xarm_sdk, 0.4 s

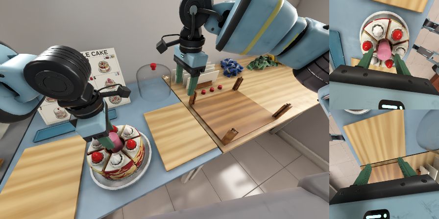R 540 -135 226, -1 1 -100, 97 25 0, 75. L 410 130 156, 0 -1 -100, -97 -22 0, 58. Base. Camera 212 -12 456, 68 -10 -72, -15 -99 0
right.set_servo_cartesian([540.1, -135.1, 225.6, -179.9, -0.6, 104.8])
right.set_gripper_position(577)
left.set_servo_cartesian([409.5, 129.6, 155.6, -180.0, -0.4, -77.1])
left.set_gripper_position(449)
base.move(0.0, 0.0, 0.0)

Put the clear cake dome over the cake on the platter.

right.set_servo_cartesian([539.9, -134.7, 225.7, -179.9, -0.6, 104.8])
left.set_servo_cartesian([411.2, 185.3, 192.0, -179.9, -0.3, -77.1])
base.move(0.1, 0.2, 0.0)
